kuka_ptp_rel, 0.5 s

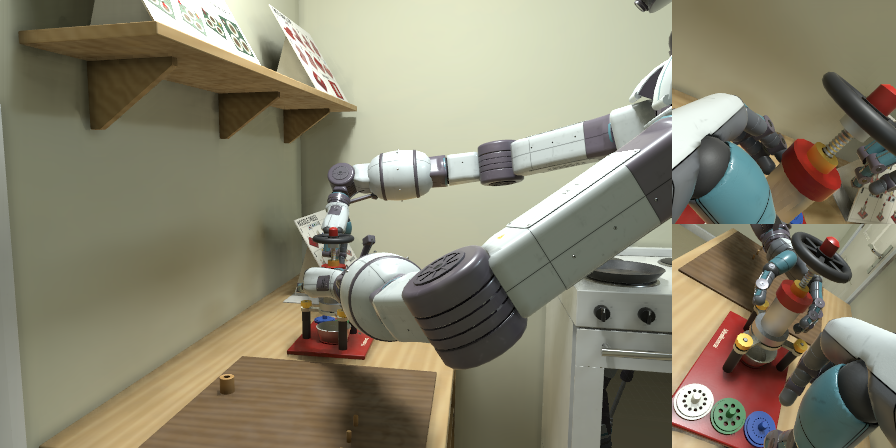R joints 91 38 -78 50 117 -80 -87, 836 -312 168, 0 0 -100, -5 100 0, 15, tips 22 33 153, 23 83 155, 9 54 93. L joints 69 31 -78 92 0 -18 138, 773 -125 149, 13 -93 -35, -99 -14 0, 68, tips 21 -14 153, 33 -102 155, 9 -102 154. Torso joints 524. Base. Camera 281 1089 457, 37 -92 -12, -93 -37 -1

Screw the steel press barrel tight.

R: PTP_REL {A1 0.04, A2 0.04, A3 0.00, A4 0.11, A5 -0.01, A6 0.02, A7 0.06}
R: GRIP(15.0)
L: PTP_REL {A1 -10.34, A2 -5.84, A3 9.29, A4 5.85, A5 -15.43, A6 -24.22, A7 6.05}
L: GRIP(68.0)
